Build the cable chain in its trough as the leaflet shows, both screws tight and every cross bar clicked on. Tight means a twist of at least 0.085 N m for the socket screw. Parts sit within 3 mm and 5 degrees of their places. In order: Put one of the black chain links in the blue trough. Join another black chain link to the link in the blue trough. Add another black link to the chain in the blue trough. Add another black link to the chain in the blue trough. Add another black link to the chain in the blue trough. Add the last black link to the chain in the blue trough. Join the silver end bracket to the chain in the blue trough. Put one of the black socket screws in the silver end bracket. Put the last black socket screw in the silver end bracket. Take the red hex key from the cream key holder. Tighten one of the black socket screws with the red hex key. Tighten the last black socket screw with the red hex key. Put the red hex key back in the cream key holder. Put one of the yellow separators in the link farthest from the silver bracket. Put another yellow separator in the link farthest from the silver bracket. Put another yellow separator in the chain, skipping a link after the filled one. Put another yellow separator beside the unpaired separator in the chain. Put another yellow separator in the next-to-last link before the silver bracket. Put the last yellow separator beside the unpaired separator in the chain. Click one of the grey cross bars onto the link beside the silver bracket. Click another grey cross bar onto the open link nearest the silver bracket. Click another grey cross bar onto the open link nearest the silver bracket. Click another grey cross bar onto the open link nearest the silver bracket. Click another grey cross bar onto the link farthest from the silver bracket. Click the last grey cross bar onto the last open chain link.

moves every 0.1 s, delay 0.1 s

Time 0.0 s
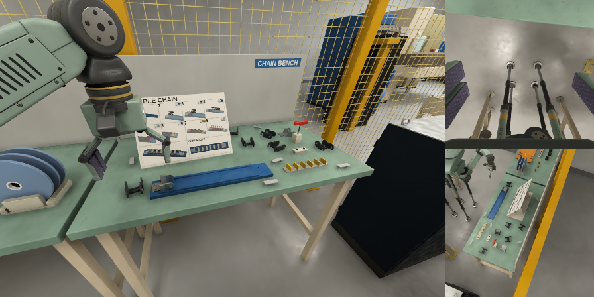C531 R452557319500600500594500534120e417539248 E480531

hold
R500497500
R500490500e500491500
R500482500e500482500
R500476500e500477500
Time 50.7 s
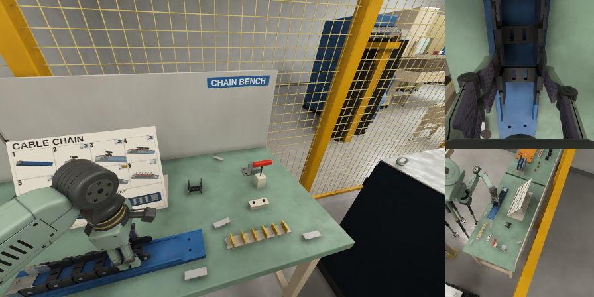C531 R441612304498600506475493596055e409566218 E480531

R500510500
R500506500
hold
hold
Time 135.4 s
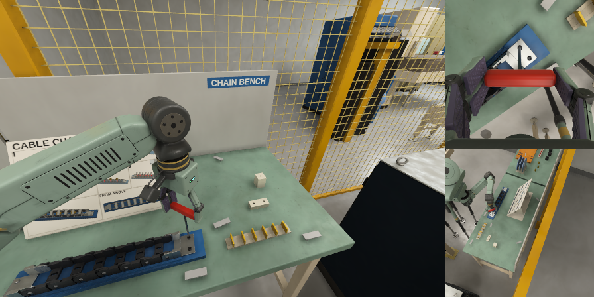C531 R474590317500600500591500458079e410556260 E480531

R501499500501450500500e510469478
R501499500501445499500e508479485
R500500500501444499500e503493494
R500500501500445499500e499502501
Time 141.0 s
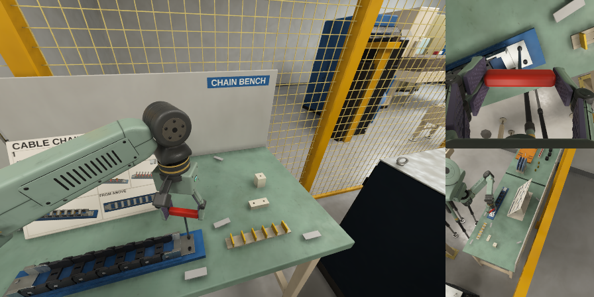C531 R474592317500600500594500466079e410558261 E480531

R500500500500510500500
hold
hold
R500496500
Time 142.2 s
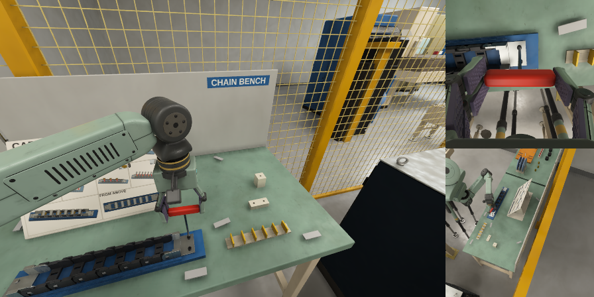C531 R475590317500600500593500536079e414545253 E480531

R500500501500444499500e500501501
R500499501500445499500e499502501
R500499500500445500500e500500501
R501500500500445500500e500502502
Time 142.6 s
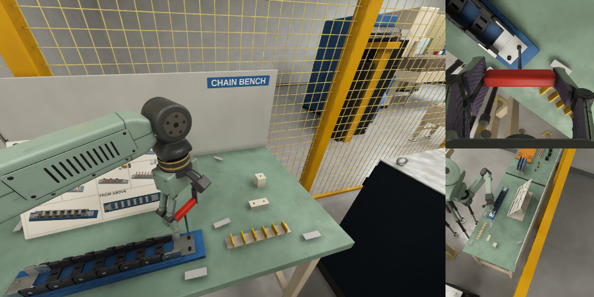C531 R475590317500600500545500589079e414545253 E480531

R501500501500445500500e501499501
R500500501500444500500e500500501
R499500501500444500500e500500501
R499500500500444500500e499502501
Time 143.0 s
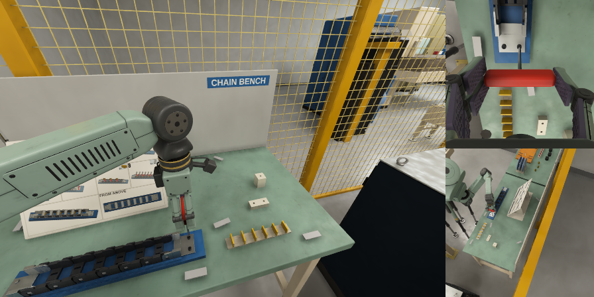C531 R475590318500600500465500594079e414545253 E480531

R499500500500445500500e500500500
R500500500500445500500e499502501
R500500500500446500500e500500500
R499500500500445500500e501498498
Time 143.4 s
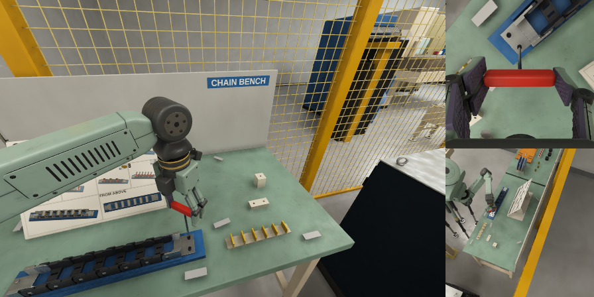C531 R475590318500600500407500536079e413546253 E480531

R499500500500444500500e500499499
R499500500500444500500e499503501
R499500500500444500500e499503501
R500499499500444500500e501498498
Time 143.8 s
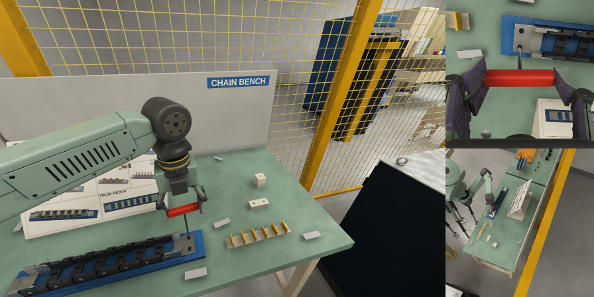C531 R474590318500600500410500456079e413545253 E480531

R500499499500445500500e502495496
R500500499500445500500e500499498
R500501499500447500500e497505502
R500502500500461500500e498503501
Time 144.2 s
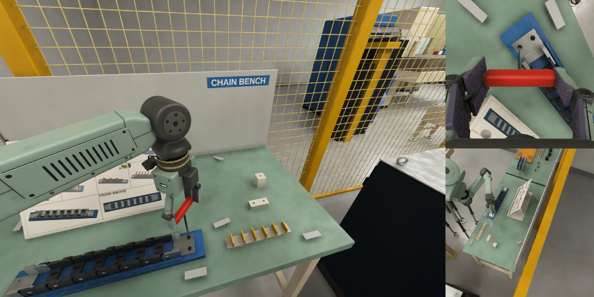C531 R474589317500600500473500404079e414545252 E480531

R500503500500475500500
R500505500500488500500
R500506500500498500500
R500504500500509500500
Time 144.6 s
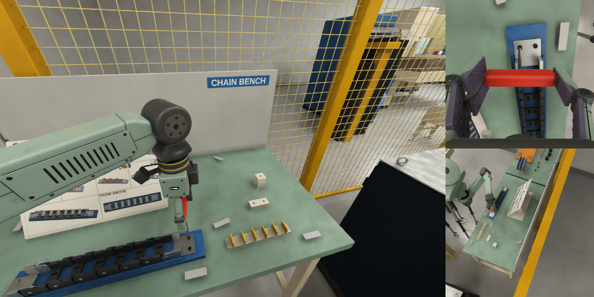C531 R474591317500600500515500401079e414544252 E480531

R500501500500520500500
R500501501500535500500
R500501501500547500500
R500501501500552500500e493522514
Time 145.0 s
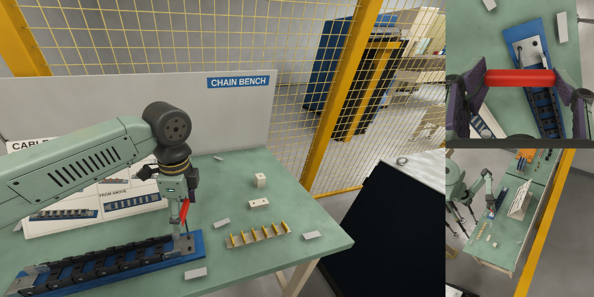C531 R474592317500600500485500401079e412549255 E480531

R500501501500553500500e497511507
R500501500500553500500e499502500
R500501500500554500500e500499499
R501501500500554500500e500500500
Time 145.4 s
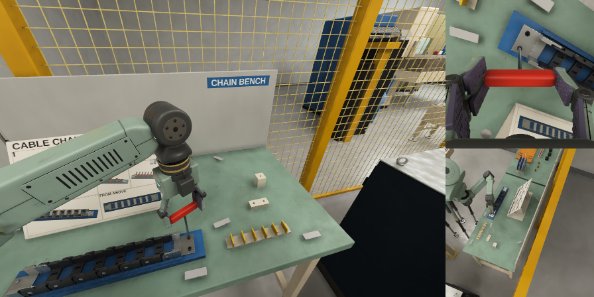C531 R474592318500600500414500450079e410555259 E480531

R501501501500553500500e500502502
R501501501500553500500e500502502
R500501500500552500500e499504502
R500501500500554500500e499503501
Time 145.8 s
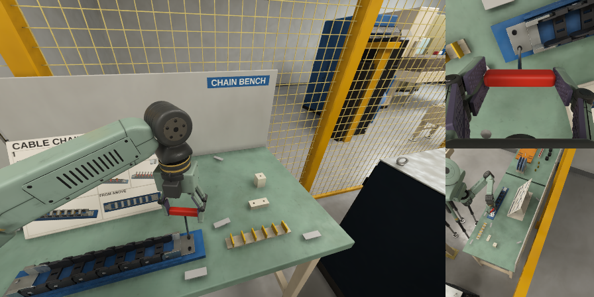C531 R475592318500600500404500527079e410556259 E480531

R500501500500554500500e500499499
R501501500500553501500e501497500
R501501500501553501500e500500500
R500501500500554500500e500501500
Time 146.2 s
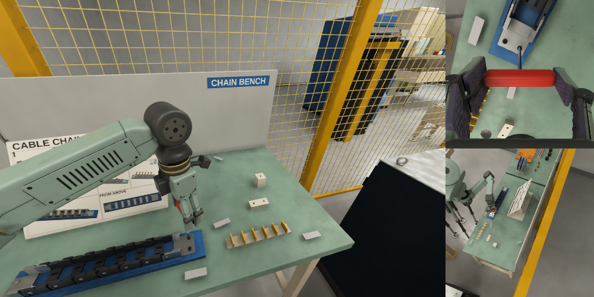C531 R475592318500600500444500583079e410556259 E480531

R500501500500553500500e500499498
R500501500501553500500e501498498
R500501500501552500500e500500499
R500501500500554500500e499502500
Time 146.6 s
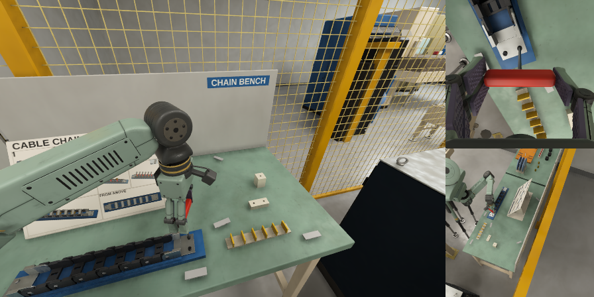C531 R475592317500600500521500598079e410555259 E480531

R500501500501553500500e500500499
R500500500501553500500e500499498
R500500500501553500500e500501499
R500500500501554500500e500502500
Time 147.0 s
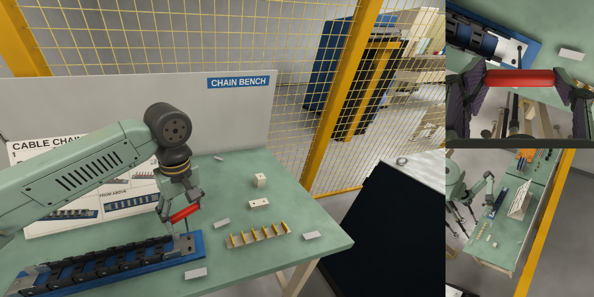C531 R475592317500600500584500553079e410556259 E480531

R500500500501553500500e500499498
R499500501500553500500e498508505
R499500501500550500500e498513509
R500500501500531500500
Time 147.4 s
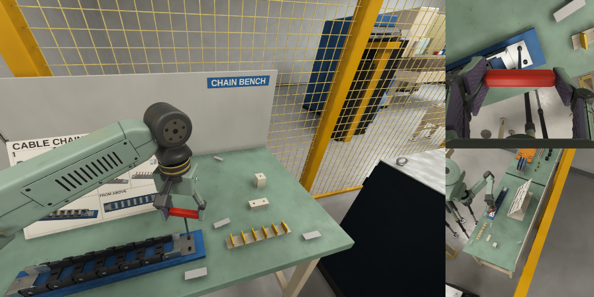C531 R474592317500600500594500467079e410558261 E480531

R500500500501511500500
hold
hold
R500496500
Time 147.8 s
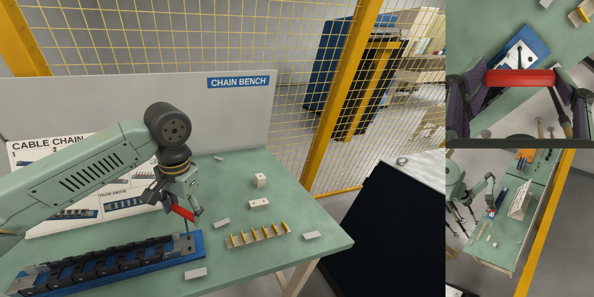C531 R474592317500600500587500450079e409560261 E480531

R500493500500498500500
R500493500500487500500e503486493
R500497500500473500500e504479486
R500499500500458500500
